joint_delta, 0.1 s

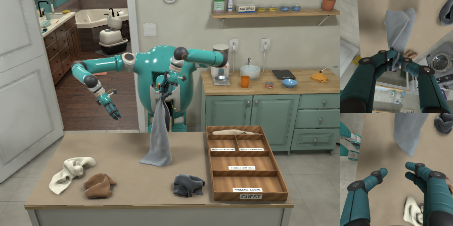R joints 74 82 -56 97 120 -74 21, 477 -256 1042, 7 52 -85, 98 12 15, 36, tips 0 -27 146, 12 26 147, -12 26 146. L joints 110 43 -65 72 -70 86 77, 534 9 1178, 9 -39 -92, 94 34 -6, 0, tips 0 6 143, 12 -7 145, -12 -7 145. Torso joints 480. Base. Camera 1977 69 1878, -87 -2 -48, 0 100 -3

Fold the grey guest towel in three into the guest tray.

R493517506526485513482501t500500500i500500500m500500500 L519479485480490496568500t500482490i500514493m500515493 B500500500
